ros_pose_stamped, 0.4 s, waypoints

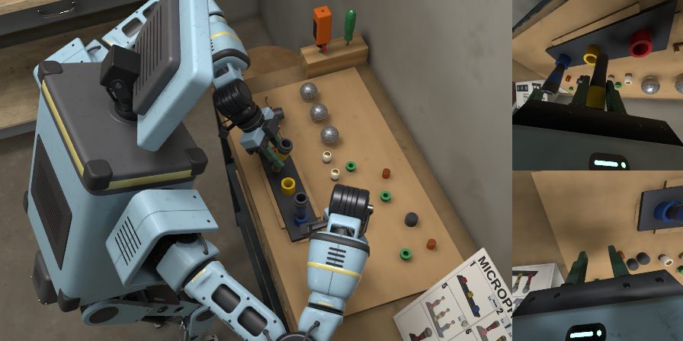R 400 -376 112, 0 0 -100, 9 100 0, 39. L 407 -89 126, 33 -47 -82, 75 65 -8, 29. Base. Camera 23 -818 1291, 22 52 -83, 88 -48 -6
right_pose: {position: {x: 0.4003, y: -0.3764, z: 0.1118}, orientation: {x: -0.044, y: -0.999, z: -0.001, w: 0.002}}
right_gripper: {position: 0.0386}
left_pose: {position: {x: 0.4068, y: -0.0894, z: 0.1256}, orientation: {x: 0.385, y: 0.873, z: -0.157, w: 0.256}}
left_gripper: {position: 0.0288}
base: {forward: 0.0000, left: 0.0000, turn_left: 0.000}

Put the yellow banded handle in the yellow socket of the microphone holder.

right_pose: {position: {x: 0.4005, y: -0.3763, z: 0.1123}, orientation: {x: -0.044, y: -0.999, z: -0.001, w: 0.001}}
left_pose: {position: {x: 0.3982, y: -0.1127, z: 0.1272}, orientation: {x: 0.419, y: 0.814, z: -0.188, w: 0.355}}
left_gripper: {position: 0.0000}
base: {forward: -0.0004, left: 0.0004, turn_left: 0.000}
